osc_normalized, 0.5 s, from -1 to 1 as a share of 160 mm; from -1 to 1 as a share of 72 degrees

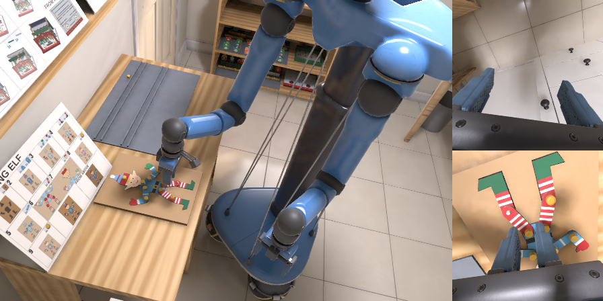R 535 -113 66, 6 1 -100, 80 60 6, 25. L 407 303 28, 3 1 -100, -26 97 0, 94. Base. Camera 964 578 1120, -47 -49 -74, -80 58 13

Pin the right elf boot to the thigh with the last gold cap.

[-0.183, -0.823, -0.001, -0.019, -0.042, 0.001, 0.47, 0.000, 0.000, 0.000, 0.000, 0.000, 0.000, -1.00, 0.000, 0.000, 0.000]
